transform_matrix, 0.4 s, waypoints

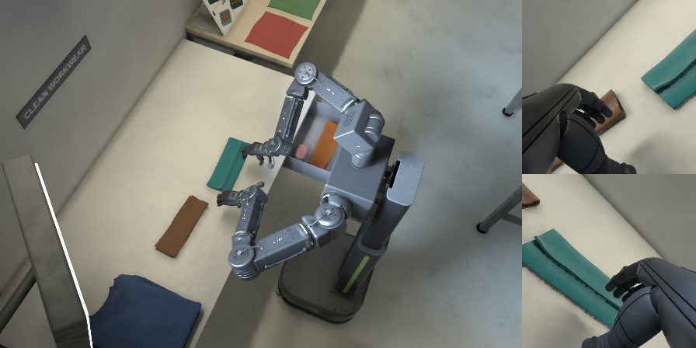R 474 -74 900, 9 0 -100, 100 0 9, 60, tips 13 3 104, 18 75 105, 3 76 105, -11 76 103, -23 76 91. L 476 146 902, 9 0 -100, -100 0 -9, 60, tips 13 -3 104, 18 -75 105, 4 -76 105, -11 -76 102, -23 -77 91. Base. Camera 87 891 2641, 16 -46 -87, -92 -39 3
right matrix: -0.003 0.996 0.089 0.474 1.000 0.003 -0.002 -0.074 -0.002 0.089 -0.996 0.900; gripper: 0.060; thumb: 0.013 0.003 0.104; index: 0.018 0.075 0.105; middle: 0.003 0.076 0.105; ring: -0.011 0.076 0.103; little: -0.023 0.076 0.091
left matrix: 0.003 -0.996 0.092 0.476 -1.000 -0.002 0.002 0.146 -0.002 -0.092 -0.996 0.902; gripper: 0.060; thumb: 0.013 -0.003 0.104; index: 0.018 -0.075 0.105; middle: 0.004 -0.076 0.105; ring: -0.011 -0.076 0.102; little: -0.023 -0.077 0.091
base: 0.000 0.000 0.000

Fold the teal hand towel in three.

right matrix: -0.003 0.996 0.093 0.471 1.000 0.003 0.000 -0.077 -0.001 0.093 -0.996 0.902; gripper: 0.052; thumb: 0.013 0.010 0.104; index: 0.018 0.070 0.105; middle: 0.003 0.070 0.105; ring: -0.010 0.071 0.103; little: -0.023 0.071 0.091
left matrix: 0.003 -0.995 0.097 0.474 -1.000 -0.002 0.004 0.143 -0.004 -0.098 -0.995 0.904; gripper: 0.052; thumb: 0.013 -0.010 0.104; index: 0.018 -0.070 0.105; middle: 0.004 -0.070 0.105; ring: -0.011 -0.071 0.102; little: -0.023 -0.073 0.092
base: 0.002 0.000 0.000
